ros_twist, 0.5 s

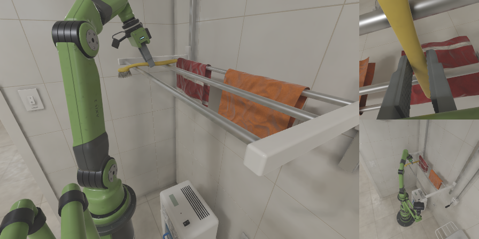R 262 251 1304, 40 0 -92, 1 100 0, 20. Camera 43 -399 1416, 42 78 -46, 88 -47 0

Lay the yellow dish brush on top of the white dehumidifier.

twist: {linear: {x: -0.028, y: 0.014, z: 0.091}, angular: {x: -0.01, y: -0.02, z: 0.00}}
gripper: {position: 0.000}
